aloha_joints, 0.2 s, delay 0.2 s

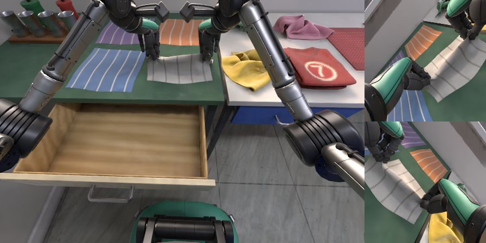R joints 68 13 -35 89 27 -89 21, 656 -52 850, 1 0 -100, 96 27 1, 0, tips 14 38 125, 18 50 125, 4 49 127, -13 47 122, -28 49 110. L joints 72 30 -42 94 41 -84 26, 653 121 851, 1 0 -100, -97 25 -1, 0, tips 15 -41 125, 23 -51 126, 4 -51 125, -13 -47 122, -27 -49 109. Torso joints 134. Base. Camera 198 3 1152, 52 3 -85, 4 -100 -1
[1.252, 0.515, -0.727, 1.633, 0.721, -1.463, 0.446, 0.00, 0.015, -0.041, 0.125, 0.023, -0.051, 0.126, 0.004, -0.051, 0.125, -0.013, -0.047, 0.122, -0.027, -0.049, 0.109, 1.194, 0.223, -0.611, 1.545, 0.475, -1.556, 0.374, 0.00, 0.014, 0.038, 0.125, 0.018, 0.050, 0.125, 0.004, 0.049, 0.127, -0.013, 0.047, 0.122, -0.028, 0.049, 0.110, 0.134, 0.000, 0.000, 0.000]

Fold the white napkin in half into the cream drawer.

[1.286, 0.522, -0.705, 1.658, 0.747, -1.520, 0.447, 0.01, 0.018, -0.067, 0.114, 0.020, -0.037, 0.120, 0.005, -0.044, 0.122, -0.013, -0.047, 0.122, -0.027, -0.050, 0.109, 1.235, 0.212, -0.599, 1.563, 0.488, -1.617, 0.382, 0.00, 0.018, 0.064, 0.114, 0.019, 0.036, 0.120, 0.005, 0.041, 0.122, -0.013, 0.047, 0.122, -0.028, 0.049, 0.110, 0.134, 0.000, 0.000, 0.000]
